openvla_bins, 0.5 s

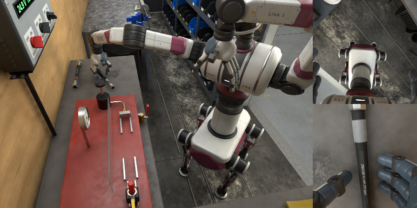R -328 -184 1287, 0 74 67, -84 37 -41, 37, tips 0 -28 145, 23 27 147, 0 27 147, -23 27 147. L 199 -91 730, 0 75 67, -82 -38 43, 126, tips 0 76 145, 23 -74 147, 0 -74 147, -23 -74 147. Camera 751, 0 -75 -67

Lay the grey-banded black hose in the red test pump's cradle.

128 133 133 128 128 128 61 128 130 128 128 127 128 128 127 128 128 127 128 128 128 128 128 128 128 255 128 128 128 128 128 128 128 128 128 128 128 128
